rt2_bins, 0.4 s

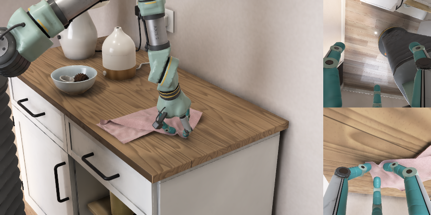R 293 -602 19, 38 -16 -91, 75 63 20, 31, tips 0 -23 146, 20 12 146, -21 12 146. L 331 148 298, 0 0 -100, 0 -100 0, 142, tips 0 82 147, 71 -41 147, -71 -41 147. Camera -1073 -763 757, 89 14 -44, 15 -99 0

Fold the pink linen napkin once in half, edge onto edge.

0 128 128 127 128 128 128 230 128 132 127 125 126 127 132 127 127 128 128 128 128 128 128 0 128 128 128 128 128 128 128 128 128
